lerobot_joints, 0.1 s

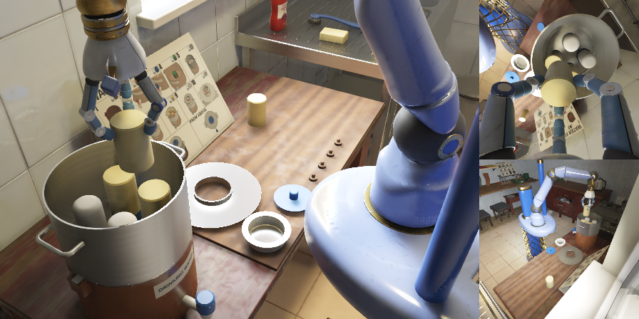R joints -65 25 -25 73 9 85 18, 390 358 408, 0 -3 -100, 92 39 -1, 52, tips 0 -35 146, 29 16 146, -29 17 146. Torso joints 585. Base. Camera -148 672 805, 54 -57 -62, -73 -68 -1
{"j1.pos": -64.9, "j2.pos": 24.7, "j3.pos": -25.3, "j4.pos": 73.4, "j5.pos": 9.2, "j6.pos": 85.0, "j7.pos": 17.6, "grip.pos": 37, "thumb_x.pos": 0.0, "thumb_y.pos": -34.6, "thumb_z.pos": 146.1, "index_x.pos": 29.2, "index_y.pos": 16.4, "index_z.pos": 146.3, "middle_x.pos": -29.4, "middle_y.pos": 16.8, "middle_z.pos": 146.1, "t1.pos": 585.3, "forward.pos": 0.0, "left.pos": 0.0, "turn_left.pos": 0.0}

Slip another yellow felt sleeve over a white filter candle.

{"j1.pos": -66.7, "j2.pos": 28.9, "j3.pos": -24.0, "j4.pos": 68.2, "j5.pos": 10.2, "j6.pos": 86.0, "j7.pos": 19.5, "grip.pos": 26, "thumb_x.pos": 0.0, "thumb_y.pos": -26.4, "thumb_z.pos": 143.6, "index_x.pos": 18.6, "index_y.pos": 9.7, "index_z.pos": 142.9, "middle_x.pos": -18.8, "middle_y.pos": 11.6, "middle_z.pos": 143.2, "t1.pos": 584.2, "forward.pos": 0.0, "left.pos": 0.1, "turn_left.pos": 0.0}
